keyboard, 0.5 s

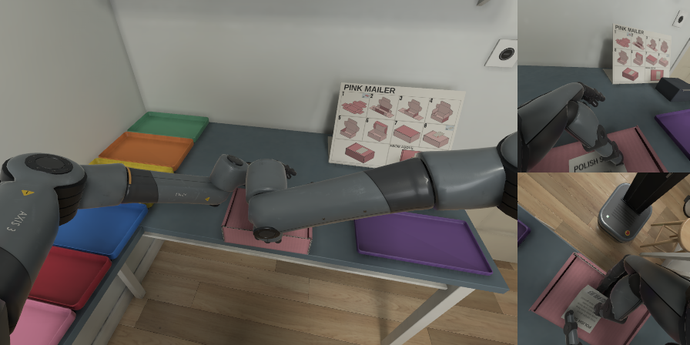R 46 513 399, 14 64 75, -11 77 -63, 14, tips 14 21 123, 24 52 124, 6 51 125, -13 47 121. L 90 525 535, 70 71 -13, -18 0 -98, 96, tips 16 11 123, 29 -105 124, 6 -105 125, -18 -105 121. Base. Head 9 41. Camera 1395, 0 66 75, 100 0 0

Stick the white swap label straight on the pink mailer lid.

L> f9
